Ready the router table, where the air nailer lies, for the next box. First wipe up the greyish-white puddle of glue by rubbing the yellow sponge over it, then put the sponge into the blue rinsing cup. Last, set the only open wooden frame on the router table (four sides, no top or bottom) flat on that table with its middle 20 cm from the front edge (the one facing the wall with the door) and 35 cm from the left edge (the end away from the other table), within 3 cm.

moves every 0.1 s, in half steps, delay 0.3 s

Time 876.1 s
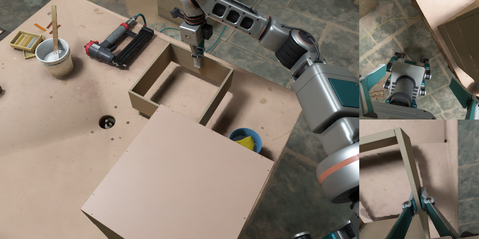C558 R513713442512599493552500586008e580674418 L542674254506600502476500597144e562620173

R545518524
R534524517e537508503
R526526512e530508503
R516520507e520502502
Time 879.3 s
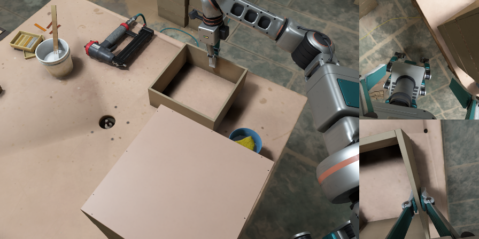C558 R527723450511599491552502585007e593677420 L543674254506600502476500597144e562620173

hold
hold
R500498500500500500540
R500494500504500500540
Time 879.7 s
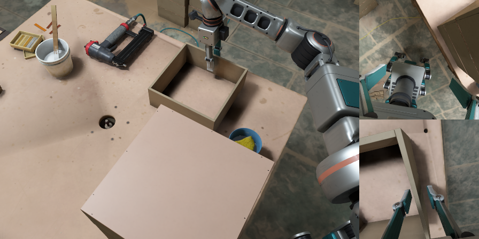C558 R527724450511599491552502585040e593678420 L542674254506600502476500597144e562620173

R500484500508500502540
R500464500510500505540
R499442498509500511540
R500420500512500516540
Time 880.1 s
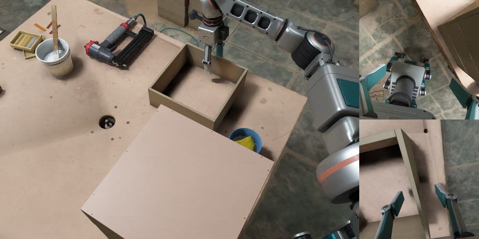C558 R527723450511599492552501585080e593678420 L543674254506600502476500597144e562620173

R500406500513500518524e529476501
R498398501514500519500
R497398502514500519500
R495402503512500519500
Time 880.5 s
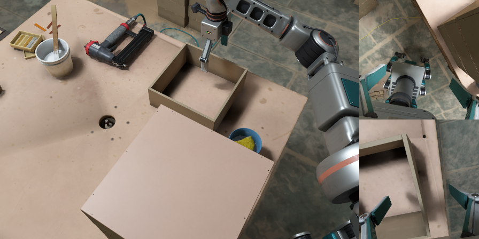C558 R527714450505600498552499585143e596677420 L543674254506600502476500597144e562620173

R497410502511500517500
R498428501508500514500
R500448500506500510500
R500470500
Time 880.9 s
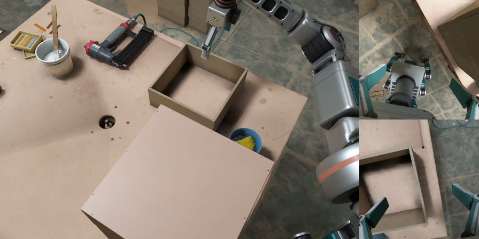C558 R526699450495600505552498585144e599673420 L543674254506600502476500597144e562620173

R500486500502500503500
hold
hold
hold
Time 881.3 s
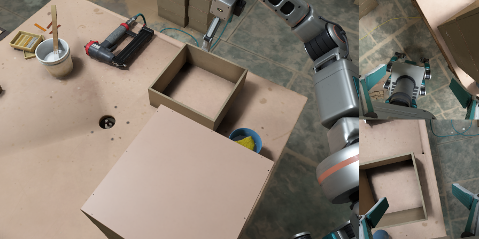C558 R526691450489599509552498585144e600670420 L543674254506600502476500597144e562620173

hold
hold
R501498502
hold
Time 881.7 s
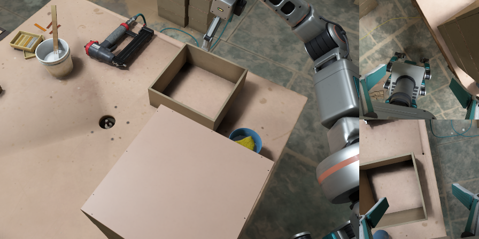C558 R526690450489599509552498585144e600670420 L543674254506600502476500597144e562620173

hold
hold
hold
hold
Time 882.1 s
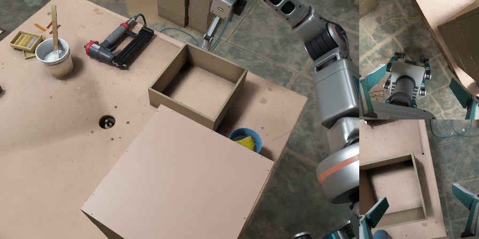C558 R526690450489599509552498585144e600670420 L543674254506600502476500597144e562620173

hold
hold
hold
hold
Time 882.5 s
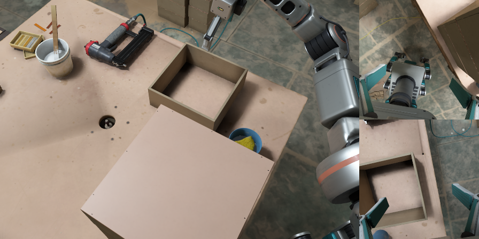C558 R526690451489599509552498585144e600670420 L543674254506600502476500597144e562620173

hold
hold
hold
hold
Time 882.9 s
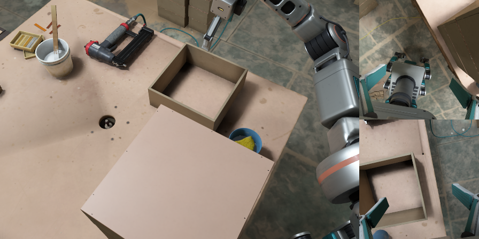C558 R526690451489599509552498585144e600670420 L543674254506600502476500597144e562620173

hold
hold
hold
hold
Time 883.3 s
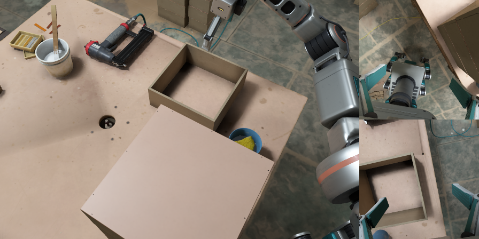C558 R526690451489599509552498585144e600670420 L543674254506600502476500597144e562620173

done
